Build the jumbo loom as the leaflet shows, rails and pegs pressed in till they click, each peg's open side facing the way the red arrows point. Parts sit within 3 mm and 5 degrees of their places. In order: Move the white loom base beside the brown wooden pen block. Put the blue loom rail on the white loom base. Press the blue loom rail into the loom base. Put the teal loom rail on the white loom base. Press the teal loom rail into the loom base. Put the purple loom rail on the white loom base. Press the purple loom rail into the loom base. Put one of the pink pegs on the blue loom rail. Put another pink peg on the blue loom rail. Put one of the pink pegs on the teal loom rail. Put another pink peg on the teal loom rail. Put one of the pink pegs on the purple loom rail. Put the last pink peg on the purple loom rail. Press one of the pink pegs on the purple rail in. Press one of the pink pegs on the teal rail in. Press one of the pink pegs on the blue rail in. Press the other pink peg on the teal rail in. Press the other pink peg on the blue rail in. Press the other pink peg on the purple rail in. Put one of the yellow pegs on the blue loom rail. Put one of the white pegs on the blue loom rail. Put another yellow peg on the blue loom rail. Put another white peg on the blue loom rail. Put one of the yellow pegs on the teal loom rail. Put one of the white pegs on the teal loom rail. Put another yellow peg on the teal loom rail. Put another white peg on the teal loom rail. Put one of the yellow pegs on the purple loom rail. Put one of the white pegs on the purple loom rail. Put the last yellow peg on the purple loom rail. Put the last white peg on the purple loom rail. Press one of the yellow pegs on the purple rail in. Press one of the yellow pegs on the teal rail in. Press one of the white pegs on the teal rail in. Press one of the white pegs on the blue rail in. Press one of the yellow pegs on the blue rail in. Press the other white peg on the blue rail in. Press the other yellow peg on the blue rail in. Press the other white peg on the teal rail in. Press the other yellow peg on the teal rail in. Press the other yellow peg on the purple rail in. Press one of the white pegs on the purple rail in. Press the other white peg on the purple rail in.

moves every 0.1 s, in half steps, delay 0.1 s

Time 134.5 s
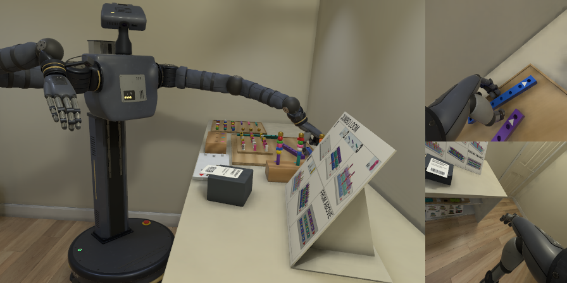C516 R400554472500600500559500419096t515470613i521623613m504624614r487624610l471618591e308524506 L608599575500600500400500509034t515477624i524428625m506429625r490460566l478461560e528537636

Lt500496500i500504500m500505500
Lt500497500i500505500m500505500
Li500501500m500502500
Lt501489497i499506498m500505497r500500499l501500498
Lt500497500i500502500m500502500r501500500l501500500
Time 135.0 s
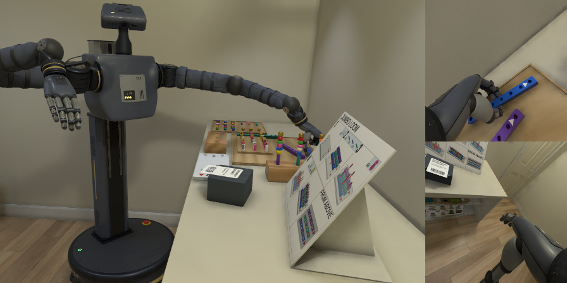C516 R400554472500600500559500419096t515470613i521623613m504624614r487624610l471618591e308524506 L608599576500600500400500509019t515471624i524437625m506436625r490460566l478461560e528537636

Lt501489497i499506498m500506498r500500499l500500499
Lt503476491i498513496m500513495r500500497l500500498
Lt504467484i497517493m499517492
L500492500t503472487i498515494m499514493r500500497l501499497
L500472500t503475489i498514495m499513494r500500497
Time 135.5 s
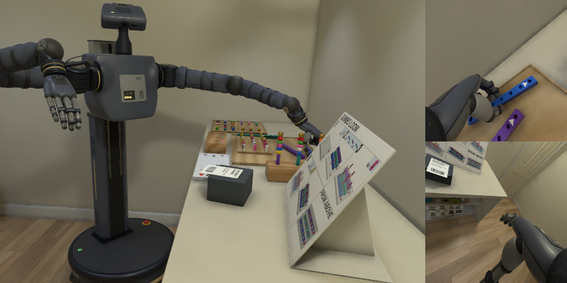C516 R400554472500600500559500419096t515470613i521623613m504624614r487624610l471618591e308524506 L608599576500600500400500509012t516466623i523439625m506439624r490460563l479461557e528537636

L500452500t502478492i498512496m500511495l501499498
L500444500t501482494i498510497m500509496r500500497l500500498
L500450500t501486495i499508497m501508497l500500498
L500472500t500490497i499506498m501506498r500499497l500500498
L501492502t500493498i500505499m500504499l500499498
